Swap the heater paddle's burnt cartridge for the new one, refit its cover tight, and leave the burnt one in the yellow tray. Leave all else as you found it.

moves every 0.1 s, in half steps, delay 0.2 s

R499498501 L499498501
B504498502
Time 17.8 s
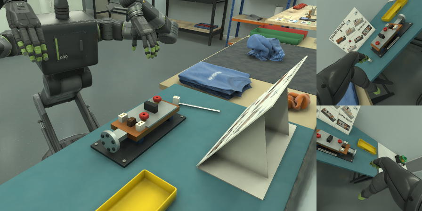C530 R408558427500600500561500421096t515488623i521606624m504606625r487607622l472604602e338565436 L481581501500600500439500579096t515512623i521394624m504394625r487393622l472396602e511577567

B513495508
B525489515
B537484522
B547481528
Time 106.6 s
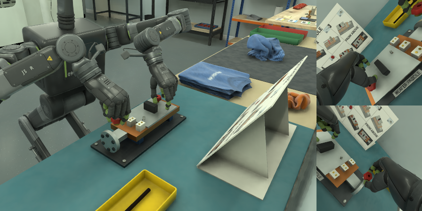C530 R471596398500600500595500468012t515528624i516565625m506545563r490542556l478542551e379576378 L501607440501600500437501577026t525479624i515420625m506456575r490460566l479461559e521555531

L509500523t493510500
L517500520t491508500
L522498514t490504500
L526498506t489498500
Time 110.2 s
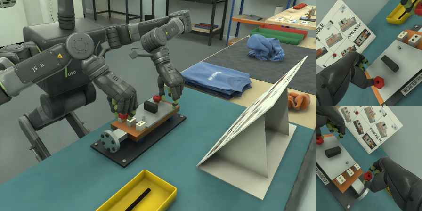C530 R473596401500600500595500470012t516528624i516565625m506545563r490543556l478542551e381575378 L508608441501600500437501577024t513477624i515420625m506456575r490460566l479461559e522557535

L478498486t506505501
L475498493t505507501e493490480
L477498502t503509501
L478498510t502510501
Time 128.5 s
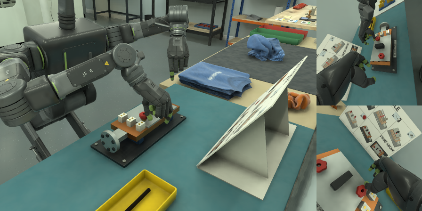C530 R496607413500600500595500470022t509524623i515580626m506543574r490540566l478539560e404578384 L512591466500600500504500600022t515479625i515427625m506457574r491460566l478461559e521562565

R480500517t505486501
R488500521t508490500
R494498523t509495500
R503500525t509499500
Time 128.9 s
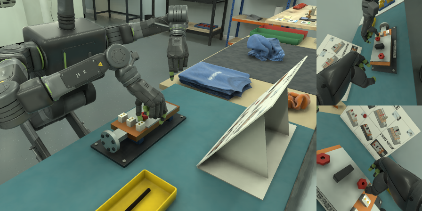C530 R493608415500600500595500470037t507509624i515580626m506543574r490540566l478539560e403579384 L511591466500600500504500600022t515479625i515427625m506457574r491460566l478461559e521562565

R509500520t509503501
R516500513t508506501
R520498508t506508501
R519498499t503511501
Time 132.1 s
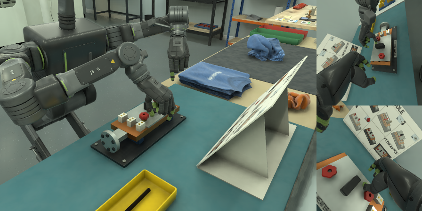C530 R497608423500600500595500470028t516519624i515580626m506543574r490540566l478539560e407578386 L512591466500600500504500600022t515479625i515427625m506457574r491460566l478461559e521562565

R477498484
Rt500499500
hold
hold
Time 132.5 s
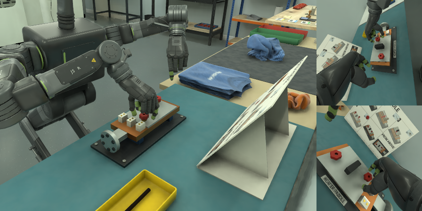C530 R487607419500600500595500470032t515514625i515580626m506543574r490540566l478539560e400578383 L511591466500600500504500600022t515479625i515427625m506457574r491460566l478461559e521562565

hold
hold
hold
R496502498500502500500t500506500i500494500
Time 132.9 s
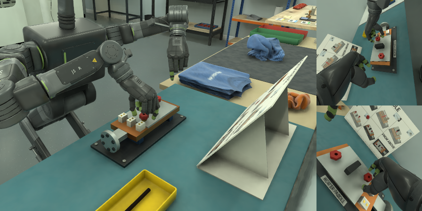C530 R487607419500600500595500470032t515514625i515580626m506543574r490540566l478539560e400578383 L512591466500600500504500600022t515479625i515427625m506457574r491460566l478461559e521562565

R495504496500504500500t500511500i500489500
Rt500512500i500488500
Rt500511500i501487500
Rt500510500i500494500
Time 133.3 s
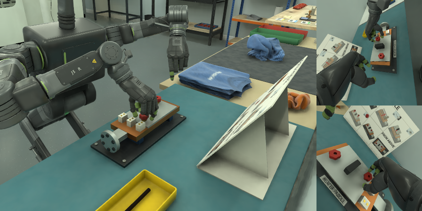C530 R487608419500600500595500468019t515523625i515571626m506543574r490540566l478539560e400579383 L512591466500600500504500600022t515479625i515427625m506457574r491460566l478461559e521562565

R498498501500504500500t500504500i500499500
R496498501500524500500t500503499i500493498
R496500501500548500500t501511496i502484495m500500498r500501498l501500498
R497500500500560500500t503519493i504476492m500500497r500500497
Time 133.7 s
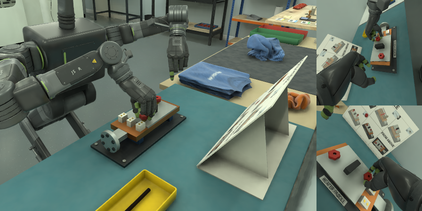C530 R487608419500600500591500458012t514528625i515567626m506543574r490540566l478539560e401578383 L512591466500600500504500600022t515479625i515427625m506457574r491460566l478461559e521562565

R497500500500564500500t504521493i504474491m500500497l501500497
R494498499500564500500i503476491m500500497r500500497l501500497e546480524
R494498499498562501500t508522493m500500497r500500497e543460526
R493498497498548501500t510522493i503477492m500500497r500500497l500500498e533456523
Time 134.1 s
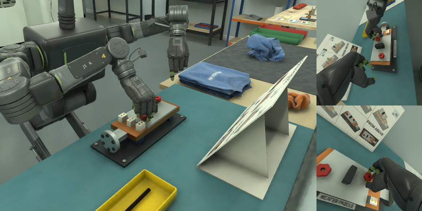C530 R487608419501600501564500423011t509529624i515565625m507543570r490540562l479539556e410576387 L512591466500600500504500600022t515479625i515427625m506457574r491460566l478461559e521562565

R492498499498532501500t512522493m500500497r500500497l500500498e521466517
R494498499500500500500e500500500
Rt515522493m500500497r500501497l500501498
hold
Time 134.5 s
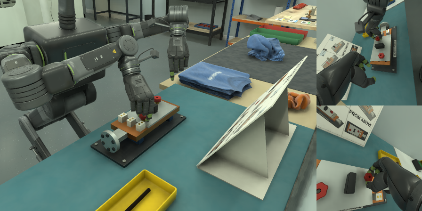C530 R488608419501600500554499416011t508528624i516564625m507544567r490540559l479539554e414570390 L512591466500600500504500600022t515479625i515427625m506457574r491460566l478461559e521562565

Ri503478492m500500497l500501498
hold
Rt514522493i502479493m500501498r500501499
Rt507510498i500490497m500501500
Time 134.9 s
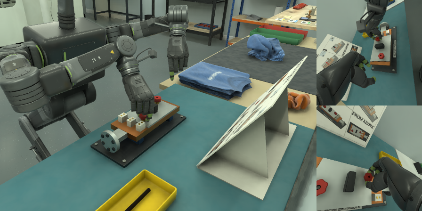C530 R487608419501600500554499416011t510528624i517565626m507544564r490541557l478540552e413571389 L512591466500600500504500600022t515479625i515427625m506457574r491460566l478461559e521562565

R497500502t499500500i499500500m500500501r500500501l500500501e501492502
Rt500499500i500501500r500499501e501488502
Rt501498500i500501500
Rt501497500i500501500
Rt501496500i500502500
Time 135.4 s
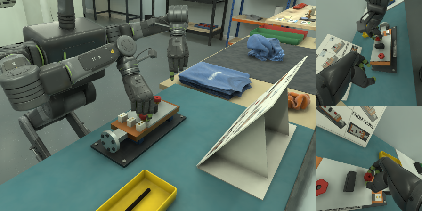C530 R487608419501600500554499416013t508527624i517567626m507544564r490541558l478540553e413569390 L512591466500600500504500600022t515479625i515427625m506457574r491460566l478461559e521562565

R496482501t502492500i499509499m500499504r500500502l500500502e496478501
R496456501t504488501i499516499m500500506e491446504
R485432496t505487500i499516499m500500506r499501505l501498503e480434502
R465424488i499509500m500500506r500500504l501498503e461432496
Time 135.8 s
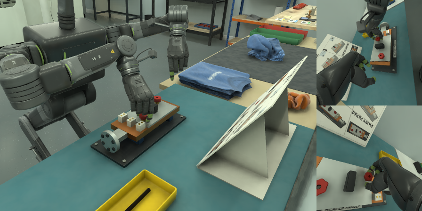C530 R487604419501600500554500416025t511519624i516576625m507543568r491540560l478540554e412564390 L512591466500600500504500600022t515479625i515427625m506457574r491460566l478461559e521562565

R446428482t502495500i499502500r500500504l501499503e443438488
R432440479501500502500r500500502e435452487
R436456481i500499500r500500502l500500502e438462487
R450468484r500500502e448470492
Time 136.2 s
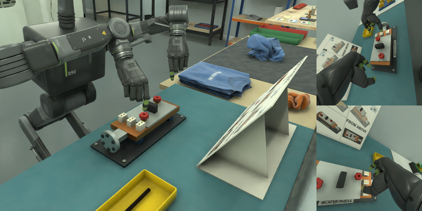C530 R479592417501600500553499416039t514510624i515585625m507543573r490541564l479539557e402551388 L512591466500600500504500600022t515479625i515427625m506457574r491460566l478461559e521562565

R469478490
R485492496m500501501l500500501
hold
hold
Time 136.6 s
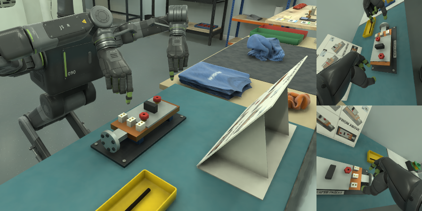C530 R470586414500600500554500416039t515510624i515584625m507543574r490541566l479539559e394547387 L511591466500600500504500600022t515479625i515427625m506457574r491460566l478461559e521562565

hold
R497498502
hold
hold
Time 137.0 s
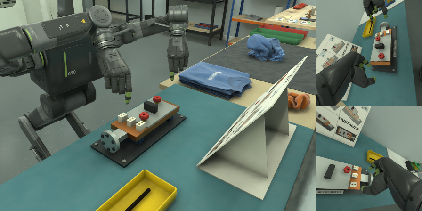C530 R470586414500600500553500415039t515510624i515584625m507544575r490541566l479539559e394547387 L512591466500600500504500600022t515479625i515427625m506457574r491460566l478461559e521562565

hold
hold
hold
hold
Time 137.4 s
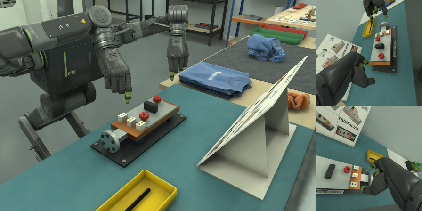C530 R470586414500600500553500416039t515510624i515584625m507544575r490541566l479539559e394547387 L512591466500600500504500600022t515479625i515427625m506457574r491460566l478461559e521562565

hold
hold
hold
hold
